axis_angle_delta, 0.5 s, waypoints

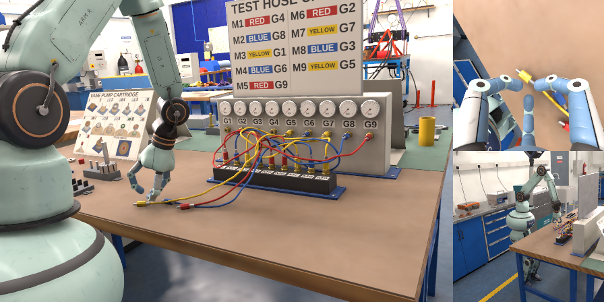R 325 125 832, -19 36 -91, 42 -81 -40, 22, tips 0 -19 133, 16 9 133, -16 10 132. Base. Camera -315 -592 1179, 80 55 -25, 55 -83 -9

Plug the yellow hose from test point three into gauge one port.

position: -0.2 0.8 -3.0; rotation: 0.05 -0.05 1.00 0.5; thumb: 0.0 0.0 0.0; index: 0.1 0.0 0.0; middle: 0.0 0.0 0.0
base: 0.0 0.0 0.0
